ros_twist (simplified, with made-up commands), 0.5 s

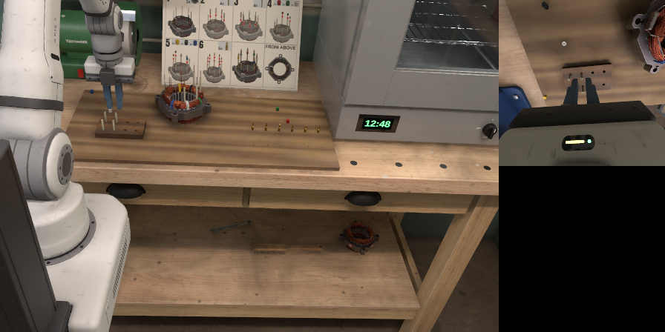R 514 -26 87, 0 -1 -100, 2 -100 1, 14. Base. Camera -548 -306 767, 77 -6 -63, -1 -100 7

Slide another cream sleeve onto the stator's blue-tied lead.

twist: {linear: {x: 0.000, y: 0.001, z: -0.012}, angular: {x: 0.00, y: 0.00, z: 0.00}}
gripper: {position: 0.014}
cmd_vel: {linear: {x: 0.000, y: 0.000}, angular: {z: 0.000}}
